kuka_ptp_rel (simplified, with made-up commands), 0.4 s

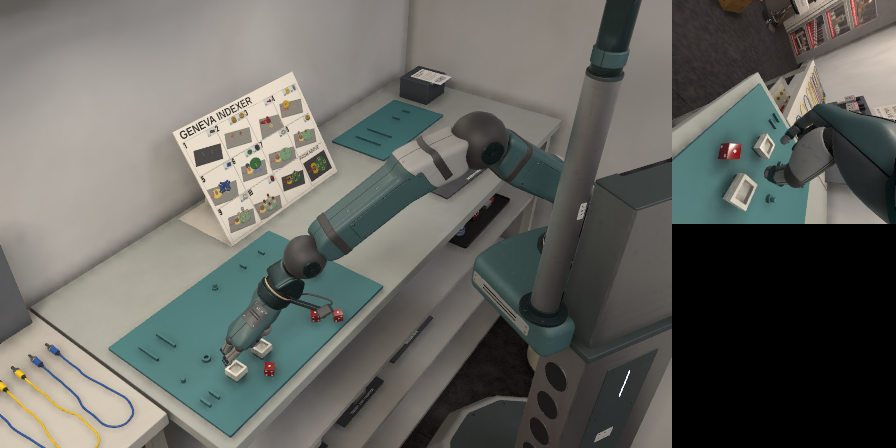R joints -85 46 78 14 -37, 124 714 63, 37 15 -92, -40 91 -1, 25, tips 15 19 124, 15 75 125, 6 43 75. Torso joints 592. Base. Camera -681 885 960, 73 -33 -60, -42 -91 -1

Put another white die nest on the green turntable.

PTP_REL {A1 -0.39, A2 2.20, A3 -2.41, A4 0.10, A5 -0.05}
GRIP(25.5)
